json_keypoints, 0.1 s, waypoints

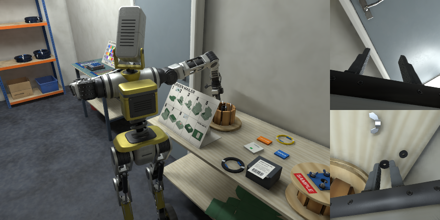R 186 -708 855, -18 -15 -97, 63 -77 0, 20. L 406 -205 1170, 50 -87 0, 71 41 57, 62. Base. Camera -1095 320 1620, 81 -37 -46, -42 -91 -2
{"right": {"points": [207.6, -690.4, 971.8, 173.6, -692.8, 855.0, 198.8, -723.5, 855.0]}, "left": {"points": [346.2, -100.7, 1169.4, 435.0, -188.2, 1193.3, 376.4, -221.7, 1146.1]}, "base": [0.0, 0.0, 0.000]}

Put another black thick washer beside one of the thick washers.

{"right": {"points": [222.1, -694.5, 962.6, 200.1, -714.7, 845.9, 217.6, -724.3, 846.0]}, "left": {"points": [344.9, -101.1, 1169.2, 434.4, -187.8, 1193.1, 376.1, -221.9, 1145.9]}, "base": [0.0, -0.1, 0.000]}
